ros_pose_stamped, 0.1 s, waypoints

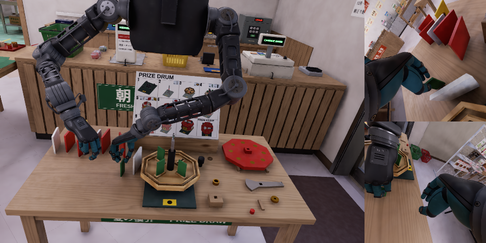R 478 -248 972, -1 0 -100, 60 80 -1, 21, tips 15 29 124, 23 64 125, 6 65 125, -10 40 66. L 379 -150 878, 20 -4 -98, 20 98 0, 16, tips 15 -31 124, 24 -62 126, 6 -62 125, -10 -40 66. Base. Camera 1208 -11 1516, -88 9 -47, 5 99 10
right_pose: {position: {x: 0.4778, y: -0.2475, z: 0.9717}, orientation: {x: -0.314, y: -0.950, z: 0.002, w: 0.002}}
right_gripper: {position: 0.0209}
right_thumb: {thumb_x: 0.0151, thumb_y: 0.0288, thumb_z: 0.1239}
right_index: {index_x: 0.0233, index_y: 0.0643, index_z: 0.1251}
right_middle: {middle_x: 0.0063, middle_y: 0.0652, middle_z: 0.1255}
right_ring: {ring_x: -0.0098, ring_y: 0.0403, ring_z: 0.0661}
left_pose: {position: {x: 0.3787, y: -0.1503, z: 0.8775}, orientation: {x: 0.100, y: 0.990, z: -0.009, w: 0.104}}
left_gripper: {position: 0.0160}
left_thumb: {thumb_x: 0.0151, thumb_y: -0.0311, thumb_z: 0.1244}
left_index: {index_x: 0.0236, index_y: -0.0620, index_z: 0.1256}
left_middle: {middle_x: 0.0061, middle_y: -0.0622, middle_z: 0.1249}
left_ring: {ring_x: -0.0098, ring_y: -0.0402, ring_z: 0.0658}
base: {forward: 0.0000, left: 0.0000, turn_left: 0.000}

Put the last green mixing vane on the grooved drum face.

right_pose: {position: {x: 0.4780, y: -0.2473, z: 0.9718}, orientation: {x: -0.310, y: -0.951, z: 0.000, w: 0.001}}
right_gripper: {position: 0.0210}
right_index: {index_x: 0.0234, index_y: 0.0642, index_z: 0.1253}
right_middle: {middle_x: 0.0063, middle_y: 0.0653, middle_z: 0.1254}
right_ring: {ring_x: -0.0097, ring_y: 0.0406, ring_z: 0.0652}
left_pose: {position: {x: 0.3787, y: -0.1503, z: 0.8635}, orientation: {x: 0.100, y: 0.989, z: -0.010, w: 0.105}}
left_gripper: {position: 0.0162}
left_thumb: {thumb_x: 0.0152, thumb_y: -0.0308, thumb_z: 0.1244}
left_index: {index_x: 0.0237, index_y: -0.0619, index_z: 0.1256}
left_middle: {middle_x: 0.0061, middle_y: -0.0623, middle_z: 0.1250}
left_ring: {ring_x: -0.0098, ring_y: -0.0402, ring_z: 0.0659}
